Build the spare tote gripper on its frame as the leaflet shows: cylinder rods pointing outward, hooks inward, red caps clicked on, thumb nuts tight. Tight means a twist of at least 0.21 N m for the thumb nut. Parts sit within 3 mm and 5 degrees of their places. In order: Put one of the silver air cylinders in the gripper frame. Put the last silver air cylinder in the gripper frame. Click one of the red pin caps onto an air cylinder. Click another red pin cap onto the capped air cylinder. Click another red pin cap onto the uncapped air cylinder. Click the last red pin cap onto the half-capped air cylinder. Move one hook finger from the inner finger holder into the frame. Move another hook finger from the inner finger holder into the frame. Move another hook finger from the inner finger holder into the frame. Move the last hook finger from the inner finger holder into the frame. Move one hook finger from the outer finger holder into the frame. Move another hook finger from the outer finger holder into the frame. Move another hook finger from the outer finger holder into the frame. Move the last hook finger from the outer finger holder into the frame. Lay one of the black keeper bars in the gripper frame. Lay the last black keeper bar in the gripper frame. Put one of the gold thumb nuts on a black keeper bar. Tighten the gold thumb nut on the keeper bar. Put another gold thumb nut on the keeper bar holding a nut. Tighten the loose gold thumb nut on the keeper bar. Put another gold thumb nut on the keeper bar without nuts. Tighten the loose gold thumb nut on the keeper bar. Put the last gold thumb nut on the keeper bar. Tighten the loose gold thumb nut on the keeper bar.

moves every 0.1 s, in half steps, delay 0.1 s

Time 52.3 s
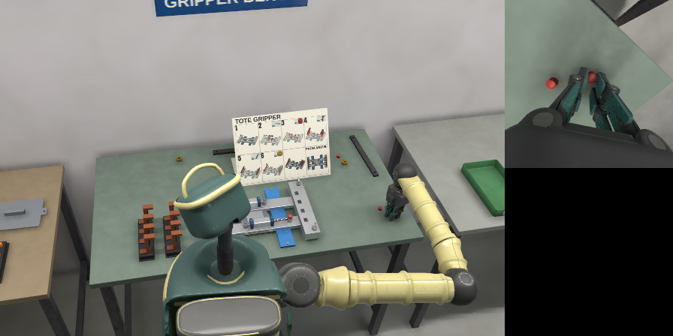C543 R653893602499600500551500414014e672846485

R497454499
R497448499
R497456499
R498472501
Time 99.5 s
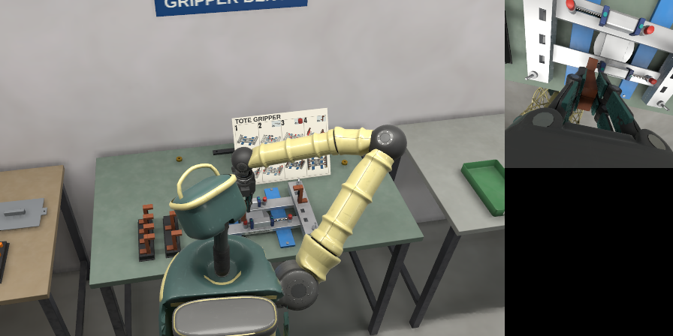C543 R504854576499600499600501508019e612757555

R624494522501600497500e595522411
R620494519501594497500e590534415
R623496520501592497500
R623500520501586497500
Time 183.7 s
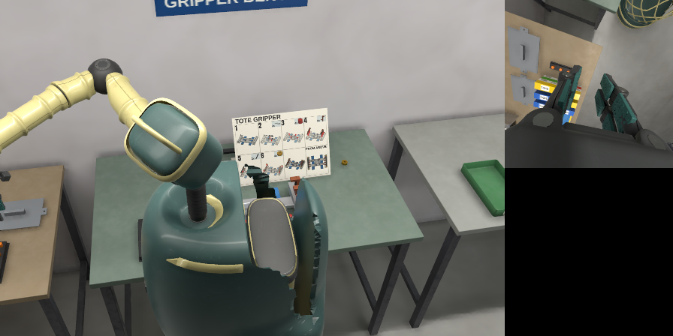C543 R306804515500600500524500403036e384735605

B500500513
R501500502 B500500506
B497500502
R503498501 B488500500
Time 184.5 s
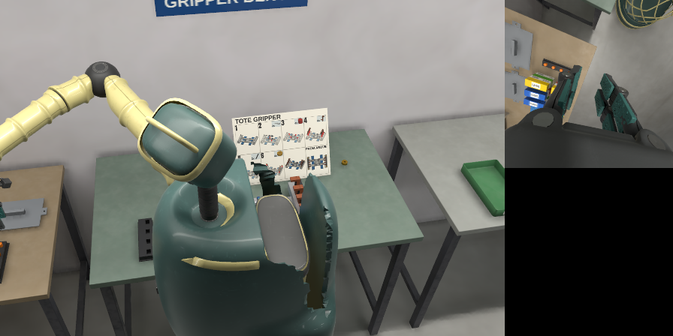C543 R313805510500600500528500404036e387736603

B441500502
B437500501
B436500501
B435500501
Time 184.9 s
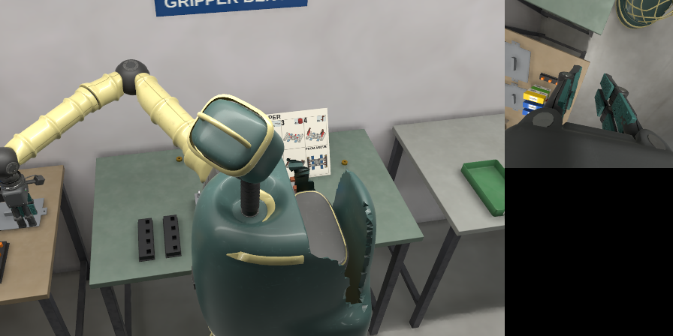C543 R338804514500600500528500404036e411736607

B439500501
B444500501
B451500500
B459500500
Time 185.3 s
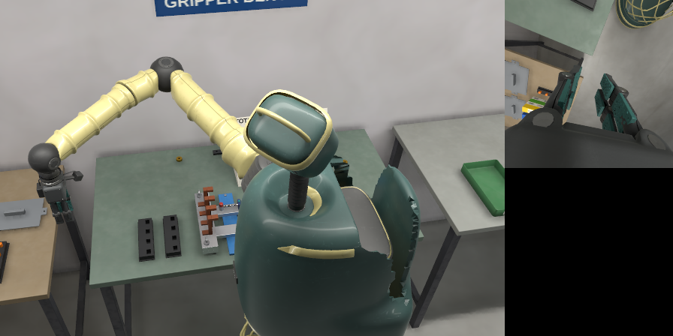C543 R364804518500600500528500404036e437736612

B470500500
B481500500
hold
B499500494
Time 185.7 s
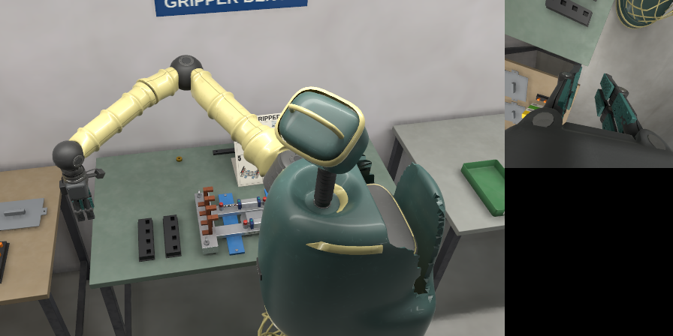C543 R378804521500600500528500404036e451736614

B500500484
B500500474
R508496504 B501500466
B501500457
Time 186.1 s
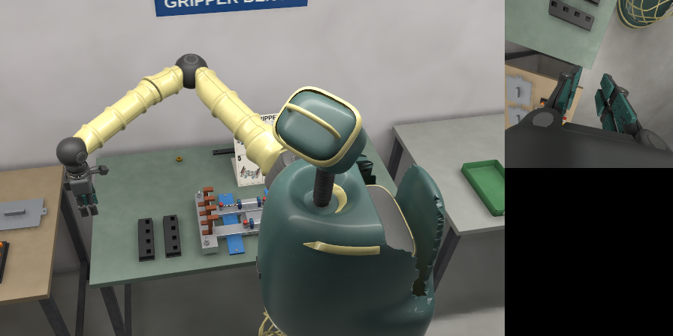C543 R380804529500600500524500403036e458736619

R498500501 B501500449
B501500443
B500500436
R504498500 B500500429
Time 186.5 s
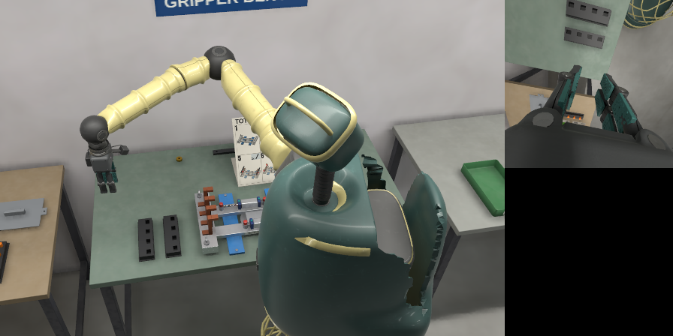C543 R391804556500600500510500400036e481736633

B500500425
R501500497500502500500 B500500422
R501500497 B500500421
B500500420
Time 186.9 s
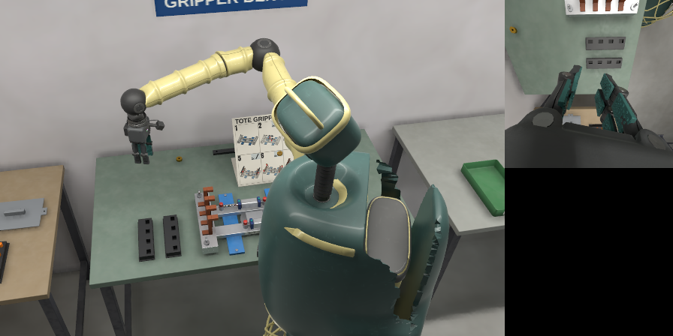C543 R416804592500600500486500401036e521736647

B500500420
B500500423
B500500426
B500500430
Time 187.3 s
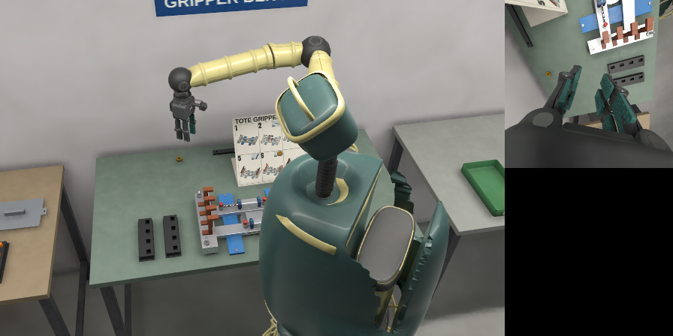C543 R450804624500600500463500407036e566736652

B500500434
B500500441
B500500450
R495498498 B500500457
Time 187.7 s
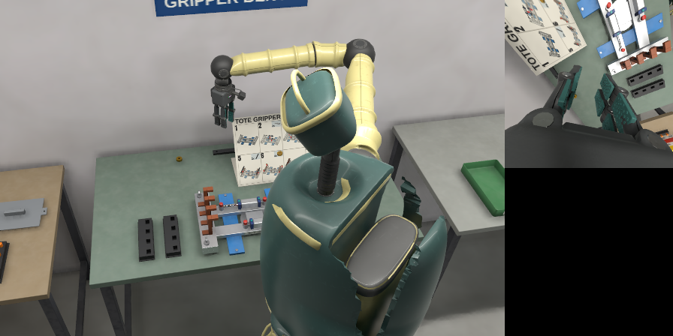C543 R484804644500600500445500416036e602736648

B500500466
B500500475
R497500497 B500500485
R494500496500498500500
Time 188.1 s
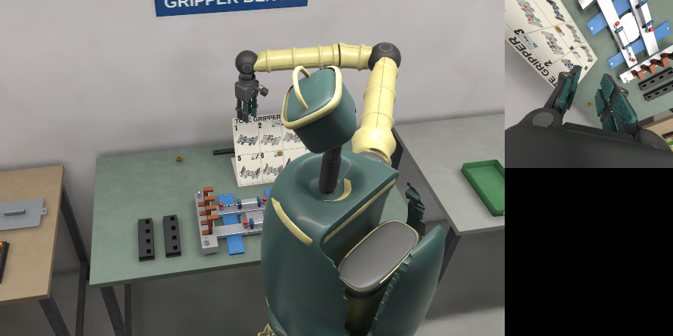C543 R503804651500600500436500423036e622736643

hold
hold
hold
hold
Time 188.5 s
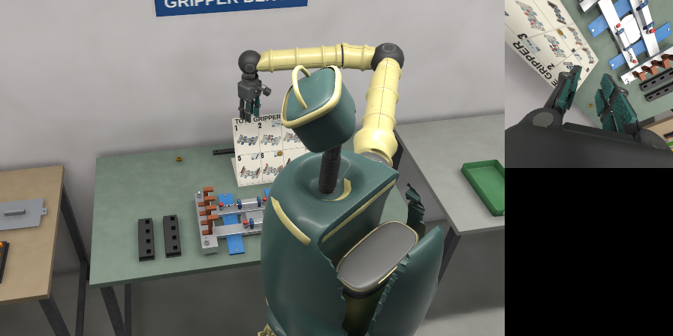C543 R504804651500600500436500423036e623736642

hold
hold
hold
hold
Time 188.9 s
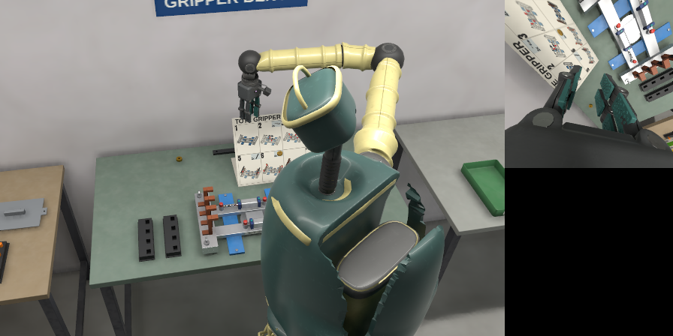C543 R504804652500600500436500423036e623736642

R499500498500502500500
R497500499500506500500
R497502497500508500500
R495502498499510498500
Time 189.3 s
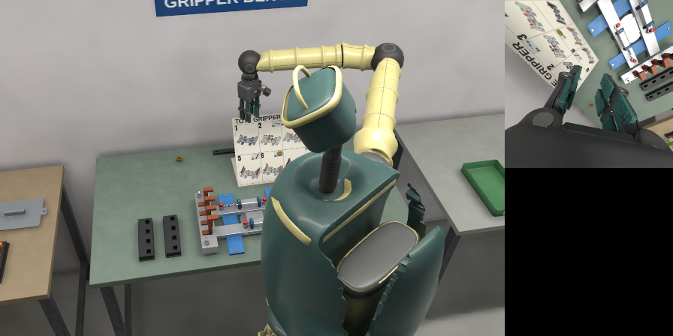C543 R504804651500600500435500424036e623736643

R495502498497512499500
R495502498497514499500
R495504498497516499500
R493504498497520499500e494492500
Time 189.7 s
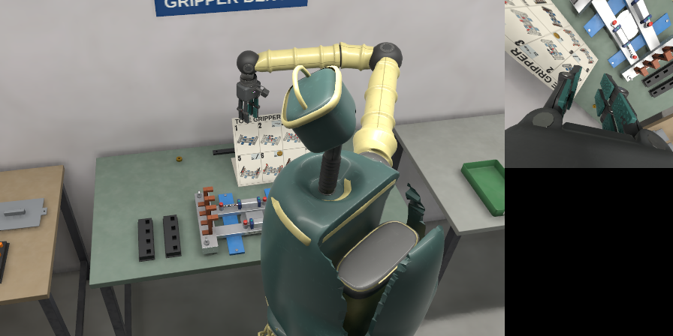C543 R503805651501600498428499430036e621735643

R493504498499522498500
R492504496499524498500
R492506496497526499500e487490500
R490508497497528499500
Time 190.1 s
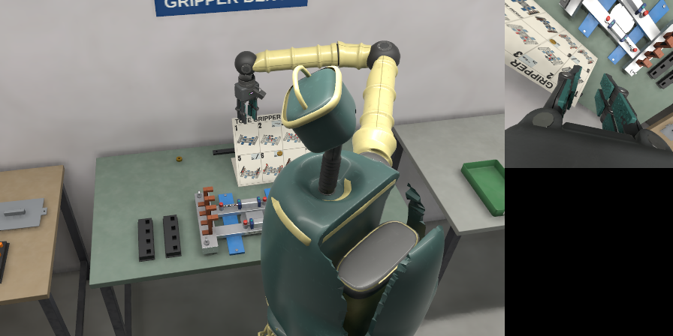C543 R502806651501600497418499443036e619734643

R490506497497530499500
R491506499497532497500
R489506500499534496500e481486501
R489508498499536496500e478482499
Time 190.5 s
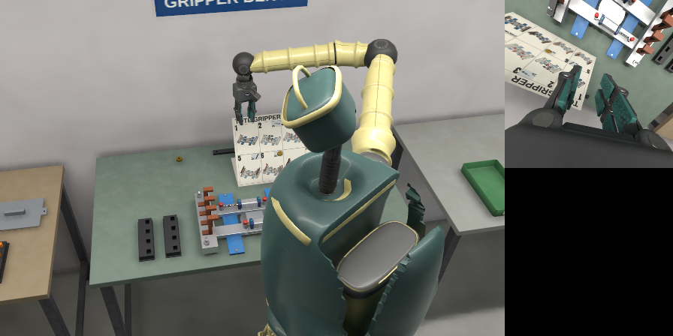C543 R500808651502600494407500464036e616732643

R489508498499540496500e478484499
R489508498498542494500e483488500
R489508500498542494500e481488501
R489508500498544494500e478486499
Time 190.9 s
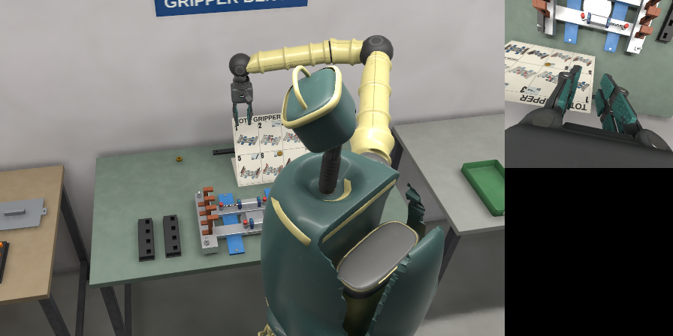C543 R498810651504600491400503493036e612729643

R487508500498546494500e480486499
R487506500500548494500e480486499
R487506500500550494500e480484499
R488508502500550494500e478482498
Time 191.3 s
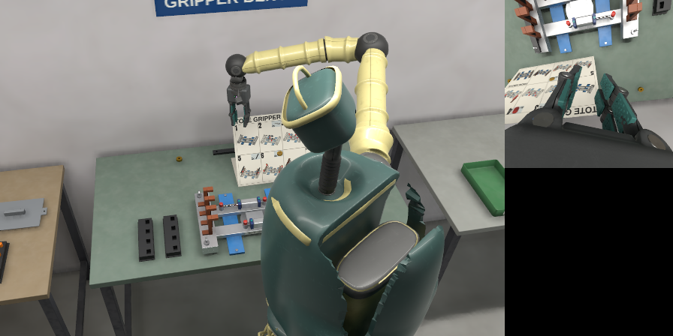C543 R495812651505599488404508528036e607726643

R489508504501550491500
R489506504501554491500
R489506504502556493500
R489506504502556493500e477480496
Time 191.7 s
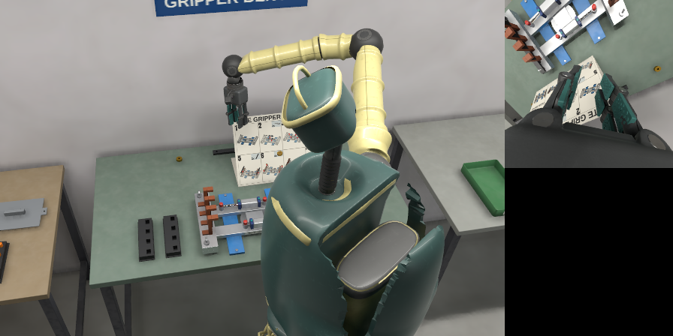C543 R493814652506599486424514563036e602722643

R488506507501556491500e472476493
R488504507503556490500
R488504507503558490500
R489502511503560490500
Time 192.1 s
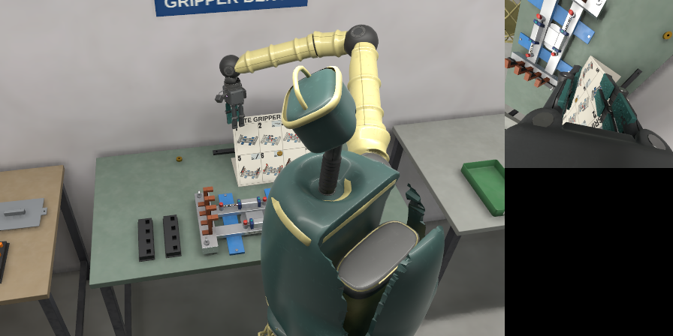C543 R490815654507598484458517589036e597718642

R491502510505558490500e474478493
R490502512505558490500e473474491
R487502511505560490500
R490502512505562490500
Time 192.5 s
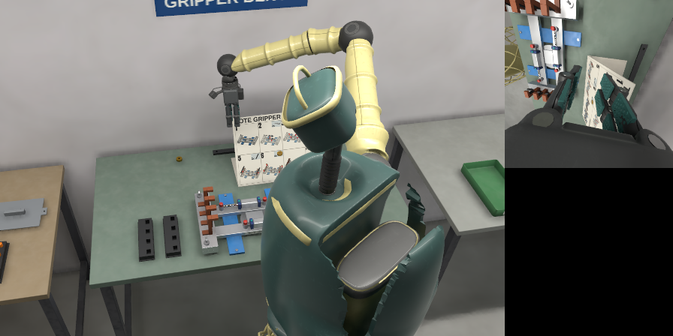C543 R488816656507598483503517599036e591714640

R490500514505560492500
R490498514505560492500
R491496516505560492500
R491496516507560491500e474474488
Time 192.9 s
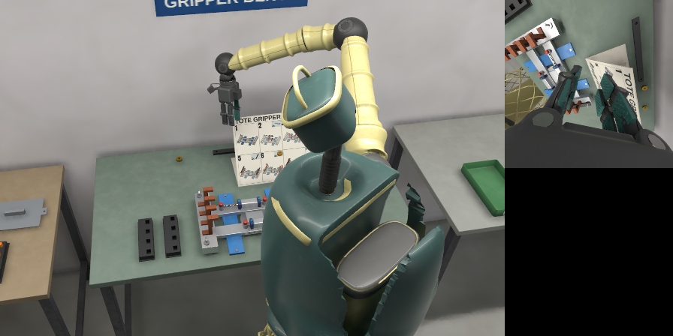C543 R486817659507598483549512586036e586711639

R491496516507560491500
R489494517507560491500
R492494518505558492500
R492494520506558493500
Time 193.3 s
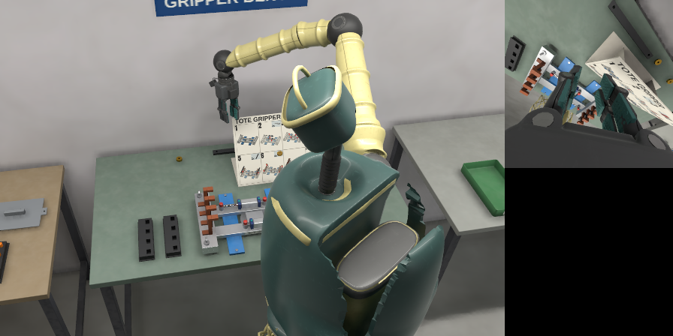C543 R483816663507599484583503556036e581706636

R492492520508556493500
R492492518508556493500
R492490518507554495500
R492488520507554495500
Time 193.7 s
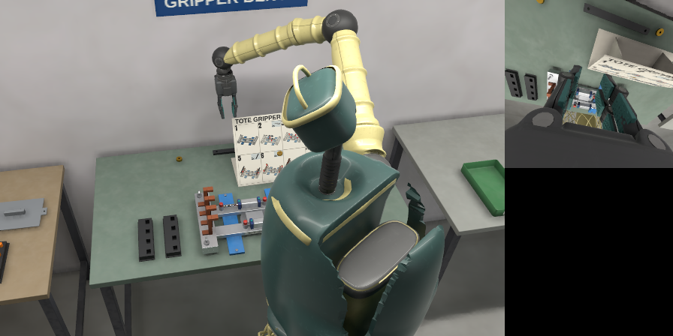C543 R482815668506599486599496514036e576702634

R492488520507552495500
R494490519507550495500
R494488519507550497500
R492486518507548497500
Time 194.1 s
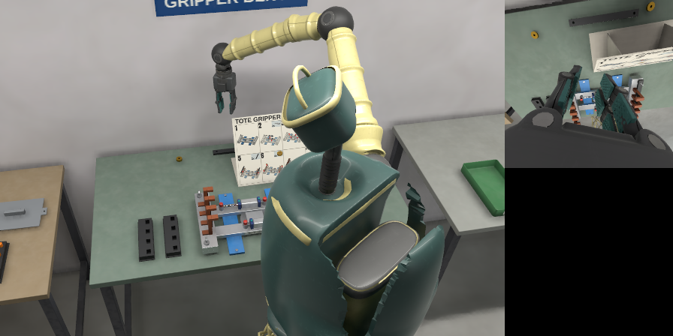C543 R481813673505599488596493474036e572698631

R494486519507546497500
R494486517506542498500e488490492
R496486518506542498500
R496488518506540500500
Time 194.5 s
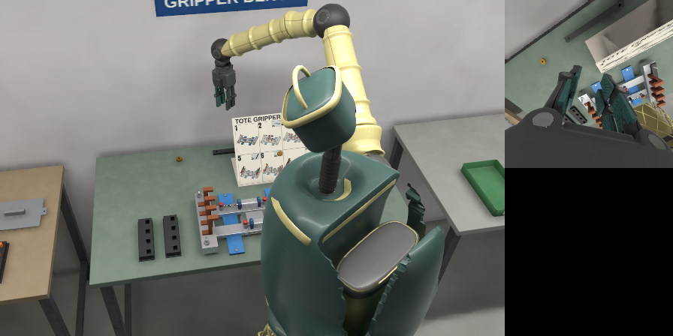C543 R479810677503600492581493442036e568695629

R495488515506538500500
R495486515504536500500
R495484515504532500500
R497488514504530500500
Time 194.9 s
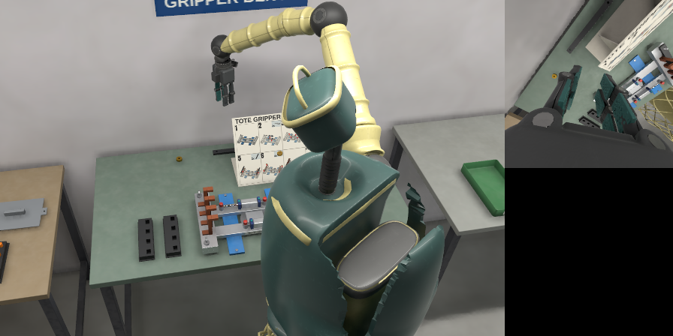C543 R478807681502600494560495420036e565692626

R496488512504528500500e491494493
R495488510504526499500e493496494
R497490510504524499500
R497492510503522501500
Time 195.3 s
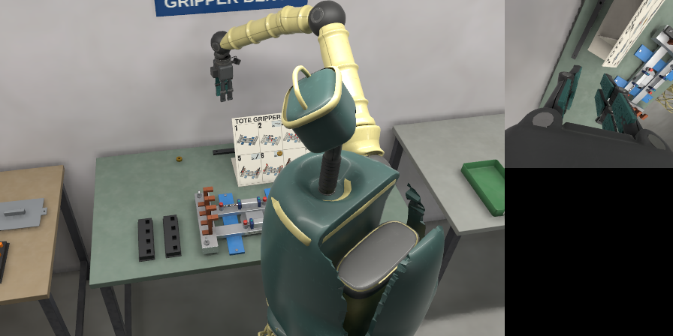C543 R477805684501600497541497409036e563690625

R496492508503520501500
R498492507503516501500
R498492505503512501500
R499494503503512501500
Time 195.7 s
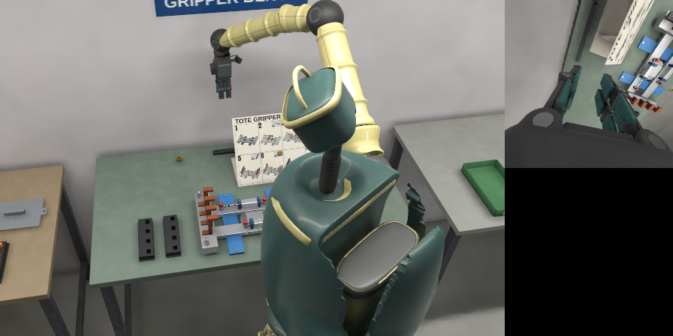C543 R477803686500600499527499404036e562689623

R499496503502508499500
R498496501502504499500
R498498501500504500500
hold
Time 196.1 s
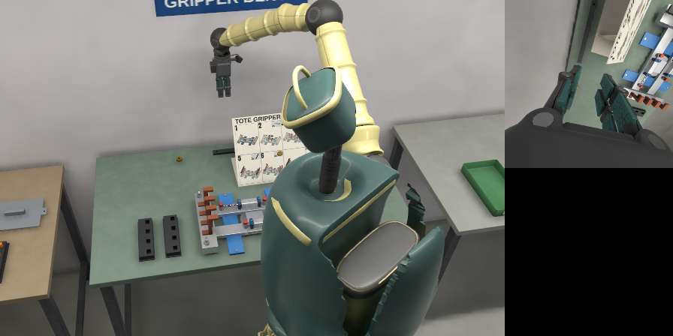C543 R477802687500600500521500402036e561688622

hold
R498504501500500500506
R489528511e503534525
R478558521500498500500e491562538
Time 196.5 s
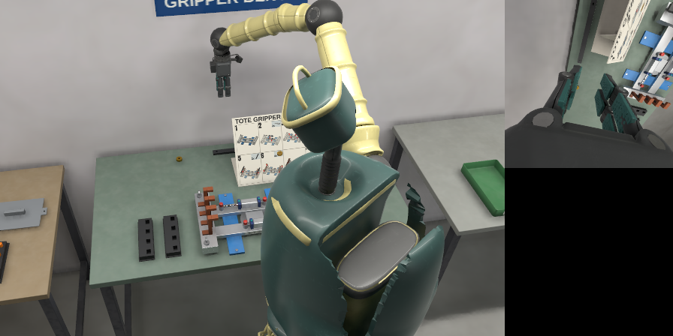C543 R477802687500600500519500402037e561689623

R471586532e468572535
R468596535
R472600528
R478600517
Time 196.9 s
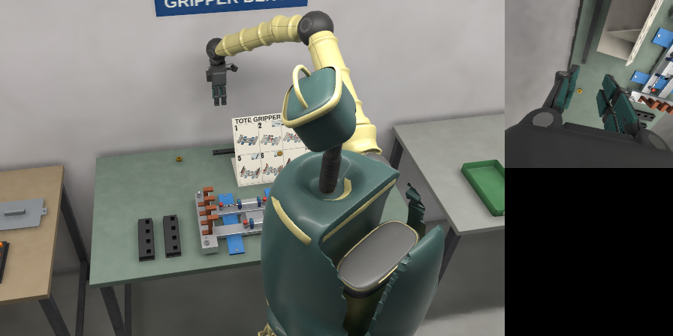C543 R471819694500600499520499402042e555704630

R486604509
R494606507
R499608503
R500608500
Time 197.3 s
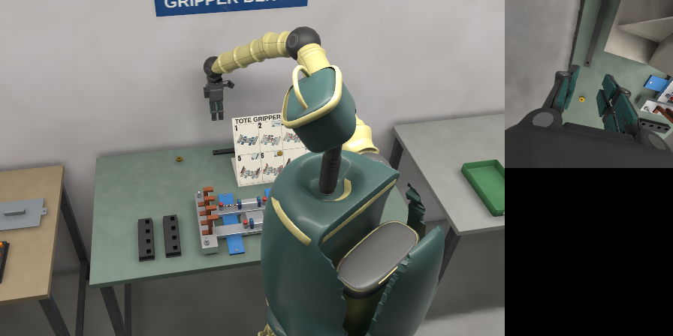C543 R468842697501600499520499402042e547720635

R499606498
R497606499
R499602498e474570505
R499594498e475566503
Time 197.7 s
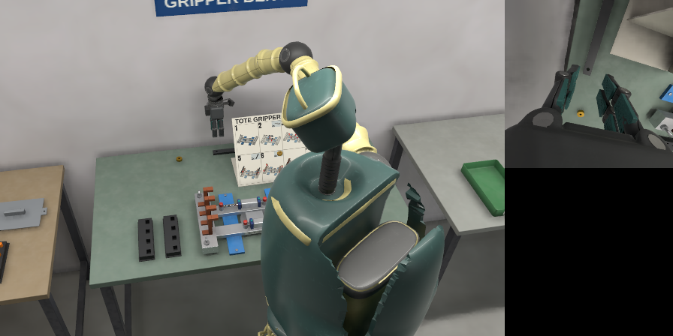C543 R468866697501600499520499402042e542736637

R499570498e481550501
R499544498e489532500
R499520498
hold
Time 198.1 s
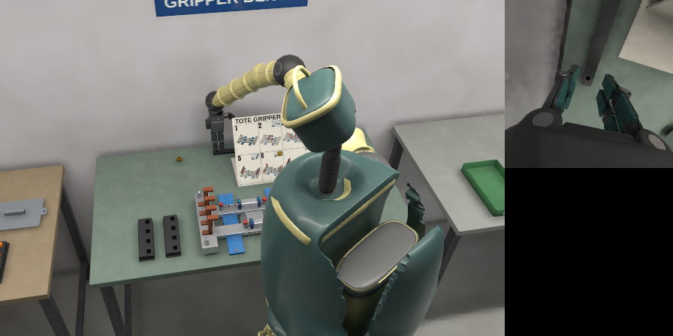C543 R468882697500600499520499402042e538747637

hold
hold
hold
R499520498
R499540496
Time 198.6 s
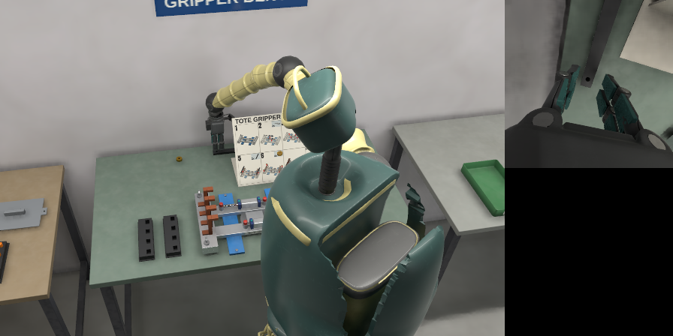C543 R468883697500600500520500402042e538748638

R499544496
R497536499
R497524499
R501514497
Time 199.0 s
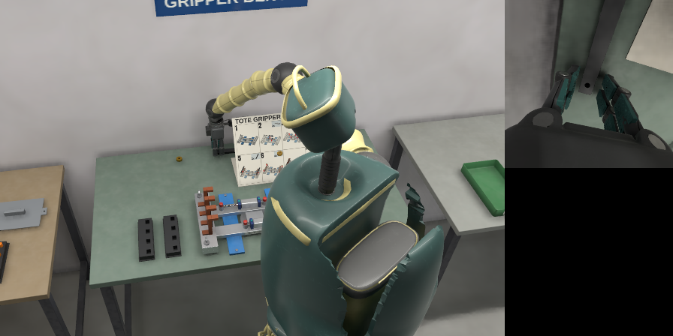C543 R468891697500600500520500402042e536755637

R500504500
hold
hold
R499500498501500502472
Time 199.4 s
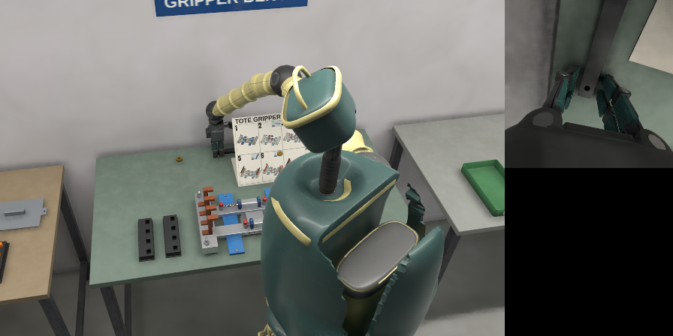C543 R468893697500600500520500402042e536757637

hold
hold
hold
hold
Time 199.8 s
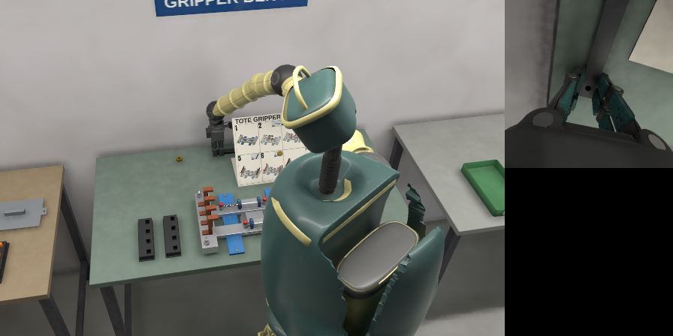C543 R468893697499600500520500402024e537756637

hold
R500476500
R500452500
R502442499
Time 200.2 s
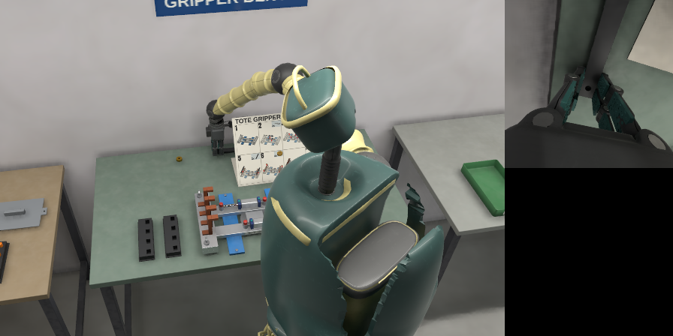C543 R468890697498600500520501402024e537755638

R501450497
R499470498
hold
hold
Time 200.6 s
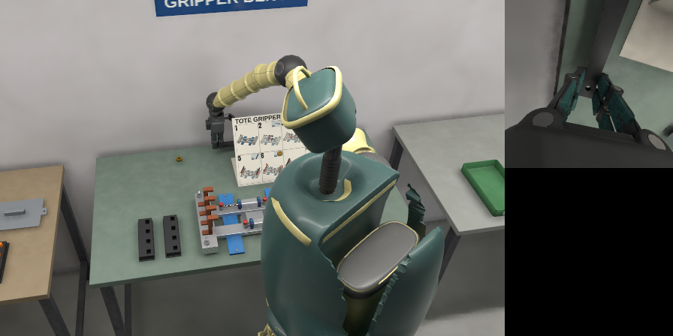C543 R468882697499600500520500402023e539747638

R500498500501500497500
hold
R494496496
R467494487500498496500
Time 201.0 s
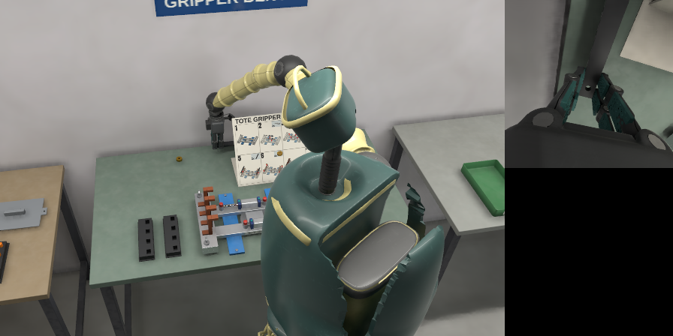C543 R468882697499600500520500402023e539747638

R435490475500494496500
R411486461501490497500
R397484447502486499500
R400482437502484499500
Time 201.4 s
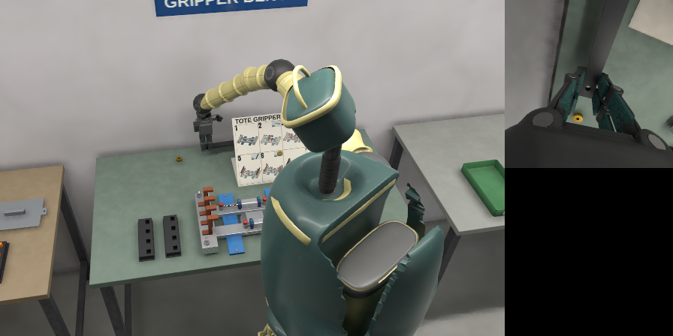C543 R453880691500600500525500403023e531749634

R403482429500482500500e439500463
R411484422500478500500e444494463
R417486416499476498500e445492461
R426484406499474498500e449482461
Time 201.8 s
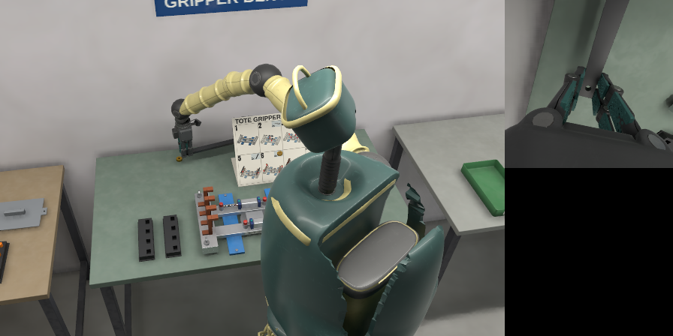C543 R432877675500600500540500408023e518749626

R435484400502470499500
R448486394502468499500
R457484390499466498500
R469486388499464498500
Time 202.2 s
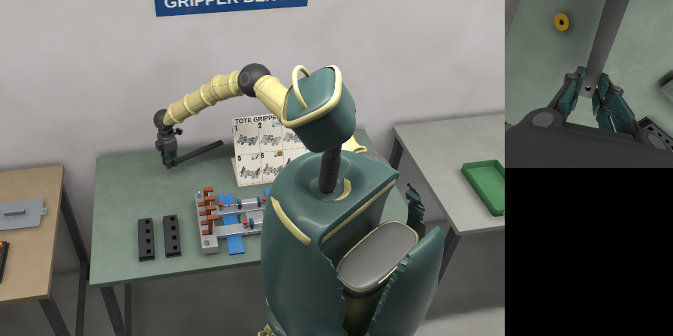C543 R418874652500600501560501420023e508744619

R481488385499462498500
R495486382499460498500
R507486382501460497500
R519488384501460497500e487448471
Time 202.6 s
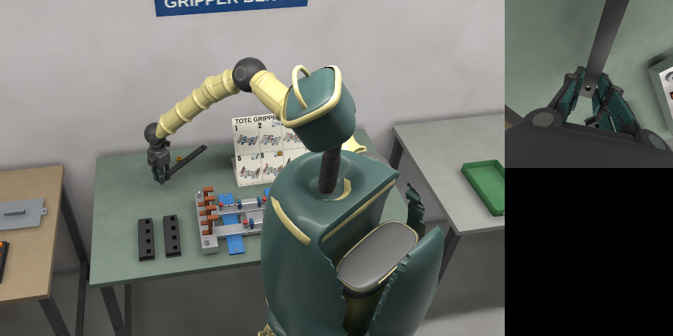C543 R415871627500600500581501442023e504735613

R528490387499460498500e490450472
R540492389499458498500e495450474
R547492393499458498500e497450475
R555492396499460496500
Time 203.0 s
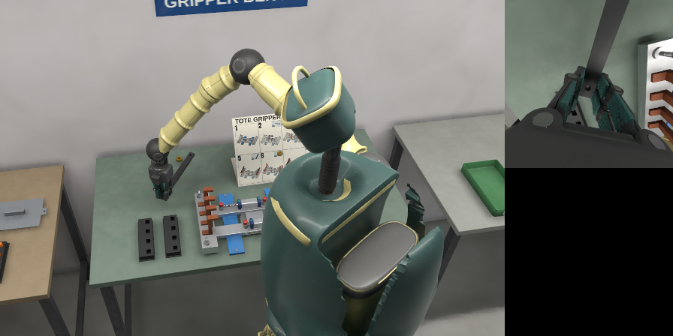C543 R422870602499600500596501471023e502724607

R560492399501462497500
R566494401501466497500
R568494402501468497500
R567494405499470498500
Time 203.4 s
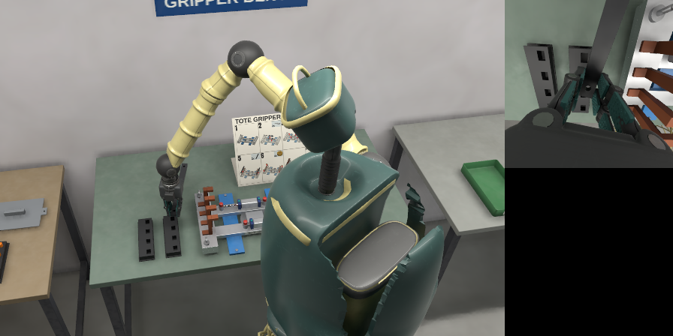C543 R436868579500600500600500499023e501713601

R567496405499474498500e474456437
R561498411501480497500e468456425
R552498421502486499500e468464426
R537498439502490499500
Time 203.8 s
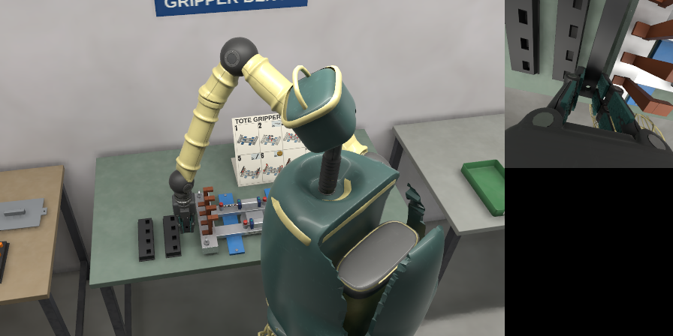C543 R449868559500600500598500517023e496703588

R522498462
R509498484
R502500495500500500500
R500500500
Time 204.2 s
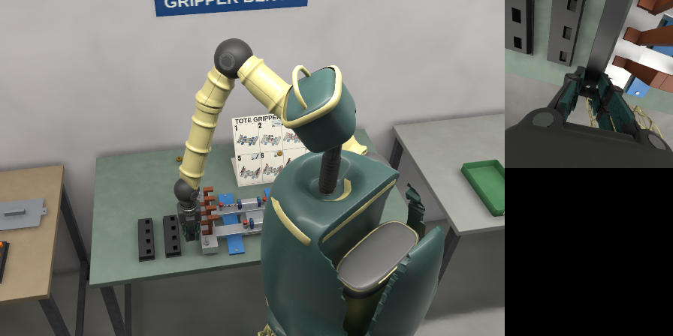C543 R454868552501600500598499521023e492700579

hold
R500496500503500501500
hold
hold
